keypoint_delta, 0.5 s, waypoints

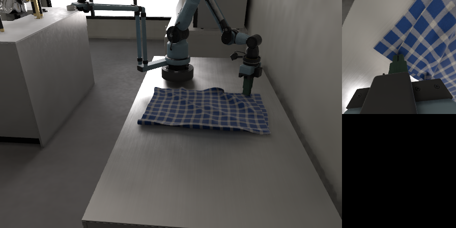R 321 519 1115, 0 100 0, -65 0 -76, 2. Camera 540, 0 49 87, 100 0 0

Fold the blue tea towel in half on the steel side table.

R500495500500499496505499503
